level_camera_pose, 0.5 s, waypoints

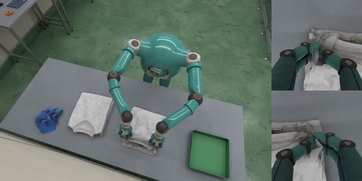R -67 1123 228, -8 95 -30, -96 0 28, 0, tips 0 -8 145, 12 6 146, -12 6 146. L 144 1122 163, -8 95 -30, -96 0 29, 0, tips 0 6 144, 12 -2 145, -12 -7 147. Base. Camera 1218, 1 88 47, 100 -1 0
R483781307492595470404500528000t500500500i500500500m500500500 L536781291492595470404500529000t500500500i500500500m500500500 B500500500

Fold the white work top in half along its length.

R482790302491595470404500528000t500508496i500494498m500494497 L535789285t500484491i500510495m500516493
